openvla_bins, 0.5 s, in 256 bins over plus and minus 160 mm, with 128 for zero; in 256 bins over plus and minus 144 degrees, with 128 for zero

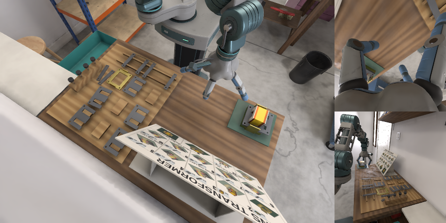R 168 -98 601, 0 43 90, 50 -78 37, 83, tips 0 -51 157, 124 0 138, 0 51 157, -124 0 138. Base. Camera 617, 1 -42 -91

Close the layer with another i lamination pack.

44 92 167 128 128 129 132 128 128 128 128 128 128 128 128 128 128 128 128 128 128 128
